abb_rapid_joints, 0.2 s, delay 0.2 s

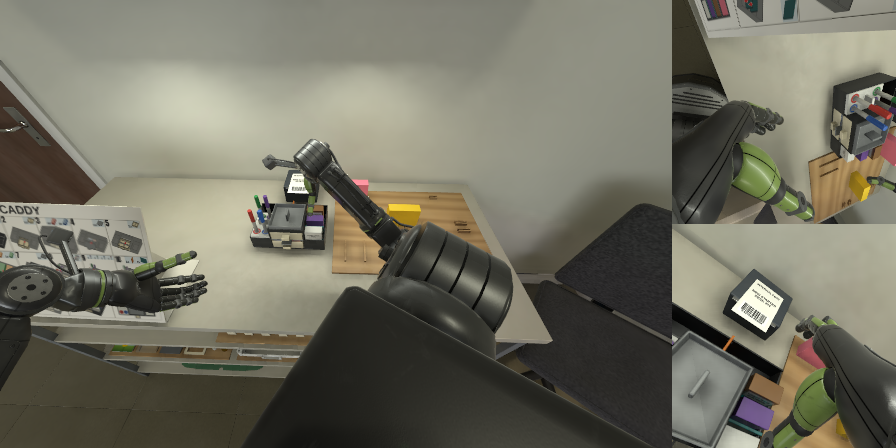R joints 10 40 16 113 12 -106 51, 413 -500 145, 3 3 -100, 49 -87 -2, 96, tips 15 -37 107, 21 130 107, 4 130 108, -12 131 105, -31 125 83. L joints 63 10 -65 75 92 -72 110, 464 -144 182, -43 -88 -20, -28 -8 96, 96, tips 15 12 123, 21 -106 124, 4 -106 125, -13 -107 122, -28 -104 102. Torso joints 451. Base. Head -58 47. Camera 66 -70 620, 36 -58 -73, -85 -53 0
T_ROB_R: MoveAbsJ [9.8,39.7,15.7,113.5,11.9,-105.8,50.8], vmax, fine, tool0;
T_ROB_R: g_MoveTo 96.0;
T_ROB_R: Set_thumb [15.1,-36.5,106.5];
T_ROB_R: Set_index [20.8,129.9,107.0];
T_ROB_R: Set_middle [3.9,130.3,108.3];
T_ROB_R: Set_ring [-12.5,130.6,104.7];
T_ROB_R: Set_little [-30.8,125.4,82.9];
T_ROB_L: MoveAbsJ [63.4,10.2,-64.8,74.5,91.9,-72.4,110.0], vmax, fine, tool0;
T_ROB_L: g_MoveTo 96.0;
T_ROB_L: Set_thumb [15.0,12.0,123.1];
T_ROB_L: Set_index [21.1,-105.7,124.2];
T_ROB_L: Set_middle [4.0,-106.2,125.3];
T_ROB_L: Set_ring [-12.6,-106.9,121.5];
T_ROB_L: Set_little [-28.2,-104.4,102.2];
Set_torso [451.2];
Set_base [0.0,0.0,0.0];
Set_head [-58.0,47.0];

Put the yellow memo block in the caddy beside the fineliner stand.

T_ROB_R: MoveAbsJ [4.1,40.9,20.5,115.8,16.5,-100.5,45.3], vmax, fine, tool0;
T_ROB_R: Set_thumb [15.1,-24.5,115.5];
T_ROB_R: Set_index [20.8,116.9,117.0];
T_ROB_R: Set_middle [3.9,118.3,118.3];
T_ROB_R: Set_ring [-12.5,118.6,114.7];
T_ROB_R: Set_little [-27.8,115.4,93.9];
T_ROB_L: MoveAbsJ [63.5,10.2,-64.8,74.6,91.9,-72.4,110.1], vmax, fine, tool0;
T_ROB_L: Set_index [21.1,-105.6,124.2];
Set_base [0.1,0.0,0.0];
